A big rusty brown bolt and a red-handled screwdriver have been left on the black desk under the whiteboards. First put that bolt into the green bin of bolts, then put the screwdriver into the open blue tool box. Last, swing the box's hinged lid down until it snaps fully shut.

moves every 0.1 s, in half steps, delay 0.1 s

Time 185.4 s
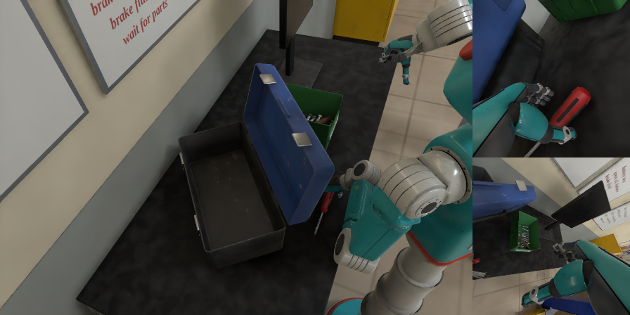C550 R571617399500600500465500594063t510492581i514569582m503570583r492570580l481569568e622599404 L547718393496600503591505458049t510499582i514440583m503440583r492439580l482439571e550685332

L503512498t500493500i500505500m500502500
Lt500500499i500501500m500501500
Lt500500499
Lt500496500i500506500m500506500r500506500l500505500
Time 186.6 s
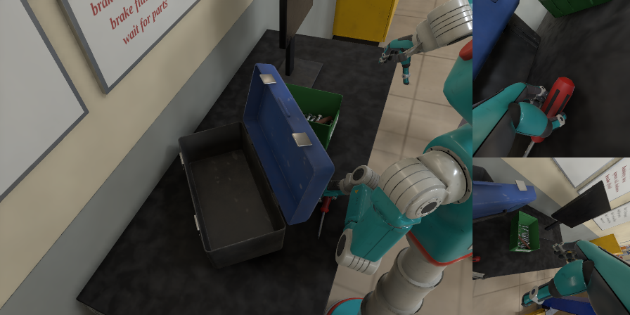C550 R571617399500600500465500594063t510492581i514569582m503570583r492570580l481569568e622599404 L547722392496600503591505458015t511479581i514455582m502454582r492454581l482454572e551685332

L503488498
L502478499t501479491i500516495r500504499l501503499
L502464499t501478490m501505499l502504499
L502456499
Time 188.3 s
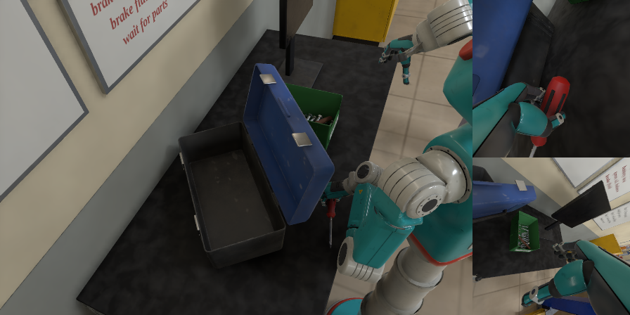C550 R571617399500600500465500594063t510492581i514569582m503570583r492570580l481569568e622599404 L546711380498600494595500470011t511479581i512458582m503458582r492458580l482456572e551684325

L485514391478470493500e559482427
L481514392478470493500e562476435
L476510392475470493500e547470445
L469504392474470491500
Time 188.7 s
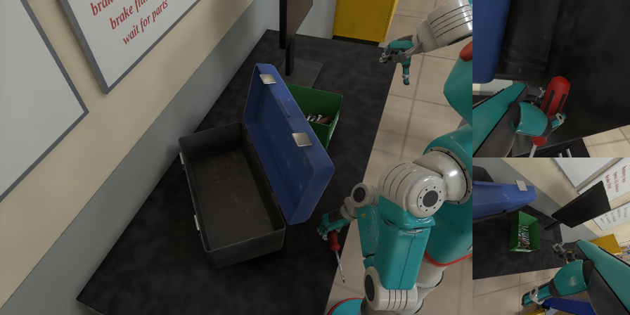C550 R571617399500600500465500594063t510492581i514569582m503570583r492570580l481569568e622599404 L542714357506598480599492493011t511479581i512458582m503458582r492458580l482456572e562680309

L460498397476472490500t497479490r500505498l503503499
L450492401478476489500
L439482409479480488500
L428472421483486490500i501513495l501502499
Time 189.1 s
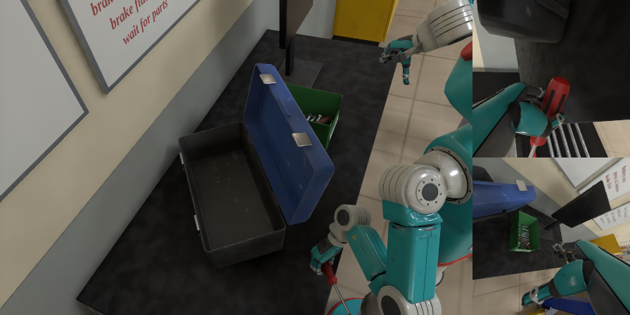C550 R571617399500600500465500594063t510492581i514569582m503570583r492570580l481569568e623599404 L534714334519592465598485515011t510479581i512458582m503458582r492458580l483456572e564673299

L419462440490494492500
L413454459497504495500
L410446482504514499500i500512496
L411442499512522504500e443476496
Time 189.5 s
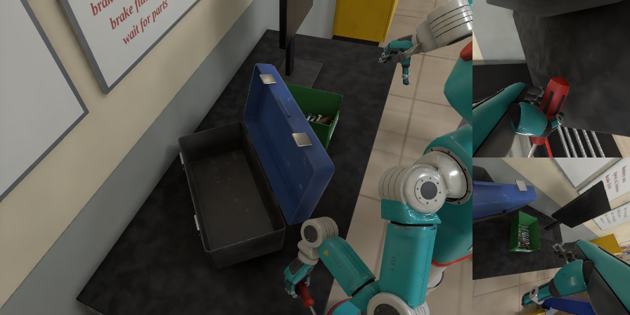C550 R571617399500600500465500594063t510492581i514569582m503570583r492570580l481569568e623599404 L517707321527587459596480521010t509479581i514459582m503458582r491458580l482455572e556668295

L421444516517526510500
L432448528519526513500
L443454537520526515500
L453458545521526517500t500479491i499510496m500504498
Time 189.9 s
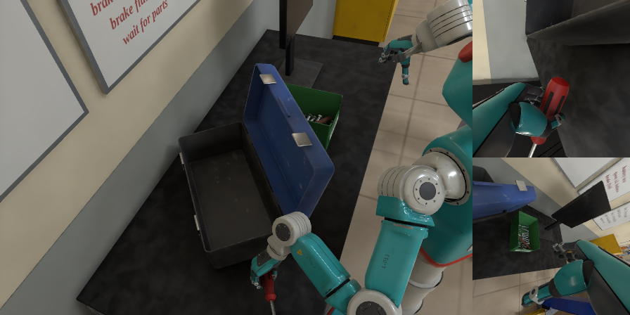C550 R570617399500600500465500594063t510492581i514569582m503570583r492570580l481569568e623599404 L498695324515593466599484502010t509479581i515459582m503458582r491457580l482455571e546664295

L463462548524524520500
L468464552524524520500
L474468557522524521500
L476470563523522523500e480502517
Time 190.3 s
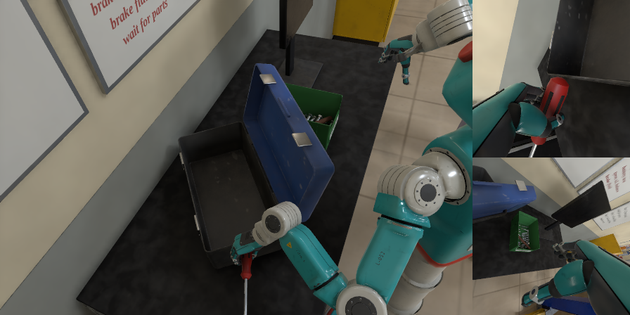C550 R571617399500600500465500594063t510492581i514569582m503570583r492570580l481569568e623599404 L489687335498598481598499482010t509479581i514459582m503458582r491457580l482455571e541664298

L480472570525520522500
L482474576524520520500
L485478586523518518500
L487480597523516516500
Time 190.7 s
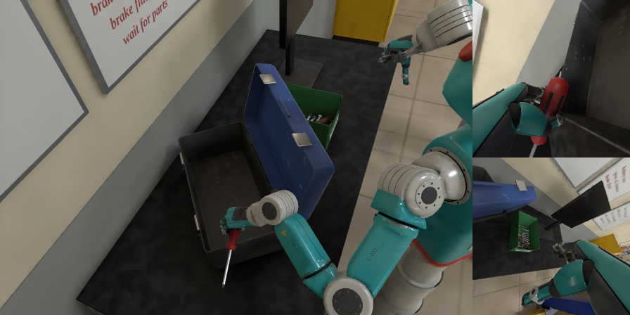C550 R571617399500600500465500594063t510492581i514569582m503570583r492570580l481569568e623599404 L483682351481598499593518468010t509479581i514459582m503458582r491458580l482455571e536665303

L493488605519512506500t501480491
L496500603512508496500
L497516583501506484500
L497532558492504474500
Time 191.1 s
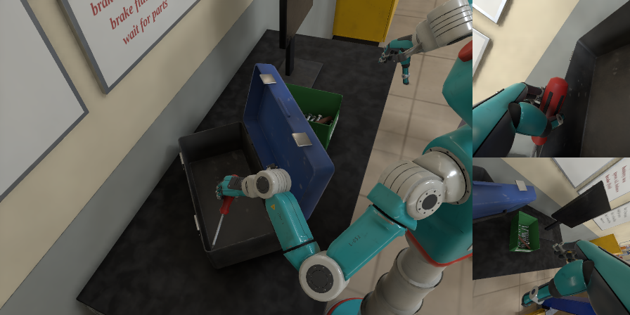C550 R571617399500600500465500594063t510492581i514569582m503570583r492570580l481569568e623599404 L480680373476596514589527463010t509478581i514459582m503458581r491458580l482456571e527666314

L495546531487504468500
L494556509484504467500
L492568496484506467500
L493578490484506470500
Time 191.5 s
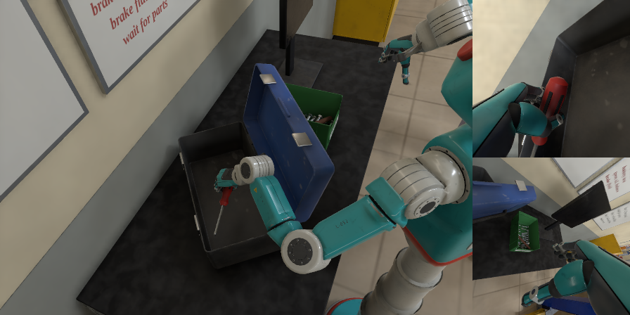C550 R571617399500600500465500594063t510492581i514569582m503570583r492570580l481569568e623599404 L479690382498600506591504458010t509478581i514459582m503458581r491458580l482456571e521663324

L495580489486504476500
L498574490490502482500
L500560493495502489500
L504546495497502495500
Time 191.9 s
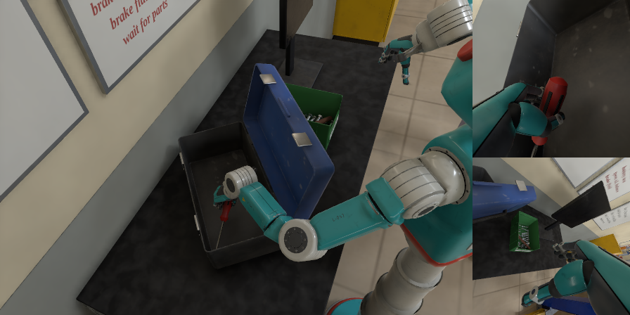C550 R571617399500600500465500594063t510492581i514569582m503570583r492570580l481569568e623599404 L477707380517598496588483456010t509478581i514459582m503458581r491458580l482456571e521665331

L505530497
L502518496500500500500
L503514498
L504510499
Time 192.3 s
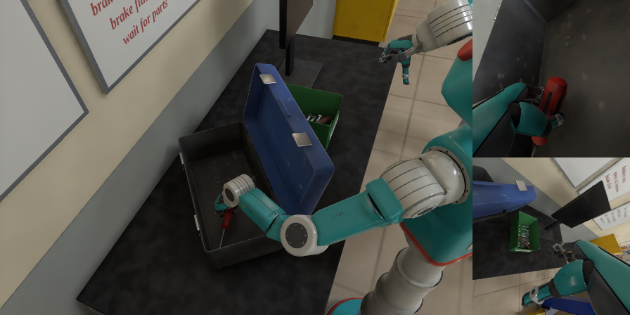C550 R571617399500600500465500594063t510492581i514569582m503570583r492570580l481569568e623599404 L477715379520598494587480456010t509478581i514459582m503458581r491458580l482456571e522667334

L503504498t502481492m500505498
hold
L503496498500500500500
hold
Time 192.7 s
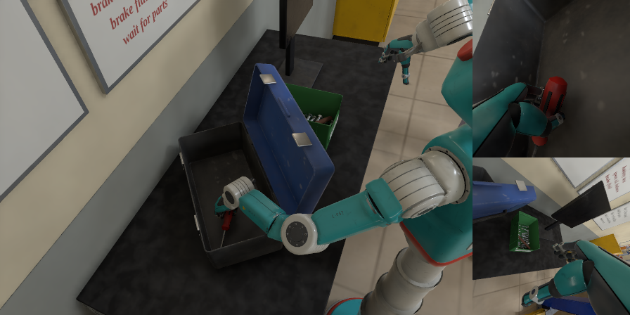C550 R571617399500600500465500594063t510492581i514569582m503570583r492570580l481569568e623599404 L477717379520598494587480456010t510478581i514459582m502458581r491458580l482456571e522667335

L506498498t500485495i500508498m500503499r501504499l500501500
Lt500495499i500503500m500501500r500501500
Lt500501500i500499500m500499500r500499500l500499500
L503496498t500503500i500497500m500497500r500497500l500497500
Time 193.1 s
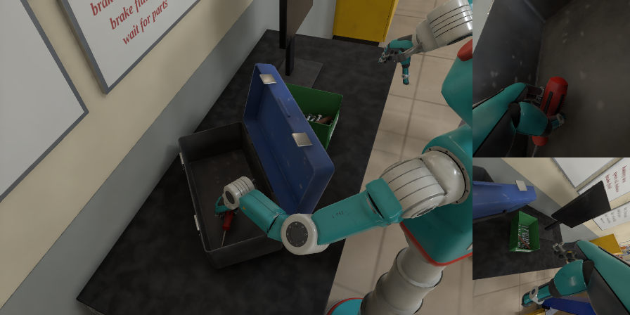C550 R571617399500600500465500594063t510492581i514569582m503570583r492570580l481569568e623599404 L477717379520598494587480456012t511480581i514458582m502458582r492458580l482456571e523667335

Lt500504500i500495500m500495500r500495500l499495500
Lt500515500i500484500m500486500r500485500l500487501
Lt500518500i499483500m500487501r500488500l500489501
Lt499517500i499489500r500491500l501493500
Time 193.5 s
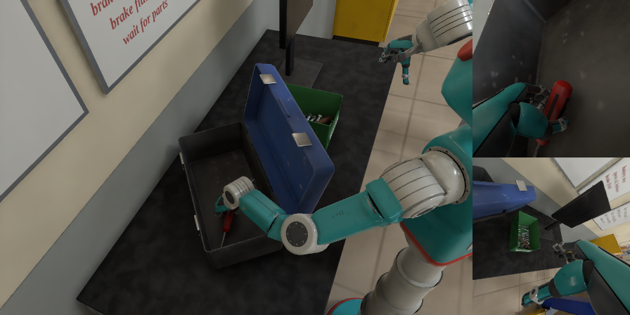C550 R571617399500600500465500594063t510492581i514569582m503570583r492570580l481569568e623599404 L477717379520598494587480456031t510489582i514448583m502448582r491448581l481446573e522667335

Lt499506500i500498500l501497499
Lt500499500
hold
L504494499t500497500
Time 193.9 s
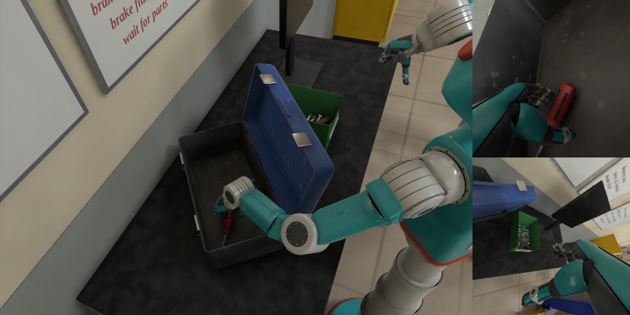C550 R571617399500600500465500594063t510492581i514569582m503570583r492570580l481569568e623599404 L477716379520598494587480456046t510498582i514442583m502442583r491442581l482441572e522667335

L503488498
L504476495
L504462492502500503500
L503440483507504510500
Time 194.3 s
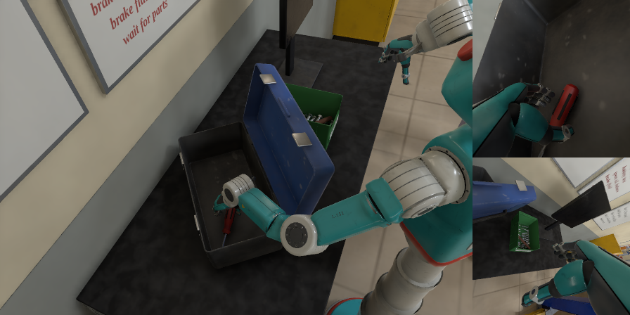C550 R571617399500600500465500594063t510492581i514569582m503570583r492570580l481569568e623599404 L477714379520598494587480456044t510496582i514442583m502442583r491442581l482441572e522667334

L501424473511508519500
L503426466514510527500
L505436462516512530500
L507446461516512530500
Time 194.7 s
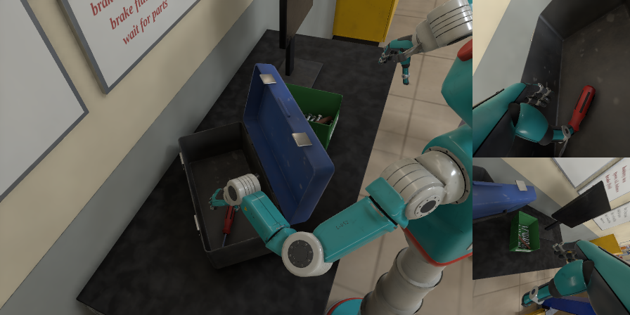C550 R571617399500600500465500594063t510492581i514569582m503570583r492570580l481569568e623599404 L476699374504600503586498450044t510496582i514442583m502442583r491442581l482441572e521663321

L509452460516510530500
L507458458517510532500
L509464457516510533500
L514470456516508533500e548506454
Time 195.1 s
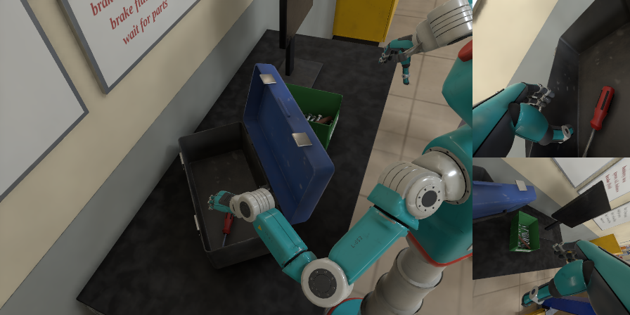C550 R571617399500600500465500594063t510492581i514569582m503570583r492570580l481569568e623599404 L476689366482597516579524444044t510496582i514442583m502442583r491442581l482441572e529663309

L518474456516508533500
L522478455514508534500
L525482456512506535500
L531484457512504535500
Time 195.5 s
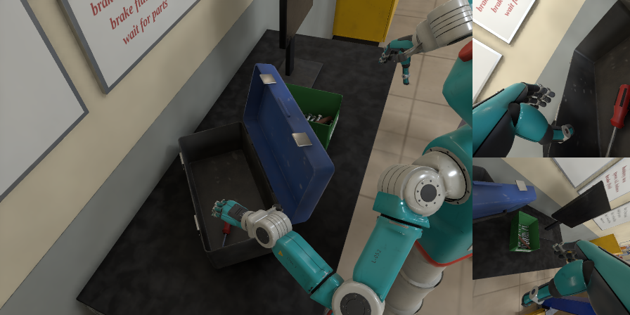C550 R571617399500600500465500594063t510492581i514569582m503570583r492570580l481569568e623599404 L479683357460587527567549444044t510496582i514442583m502442583r491442581l482441572e541665299

L535488459512502535500
L539492461512502535500
L544498465511502534500
L547500470511500534500
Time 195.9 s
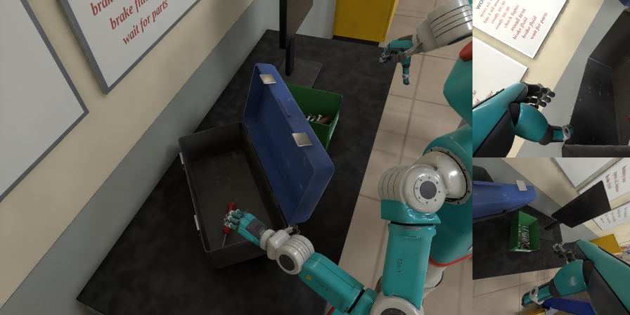C550 R571617399500600500465500594063t510492581i514569582m503570583r492570580l481569568e623599404 L486681348439571536550569448044t510496582i514442583m502442583r491442581l482441572e556666294

L551502475511500536500
L553506478511500536500
L557510480511500536500
L561512487511500536500
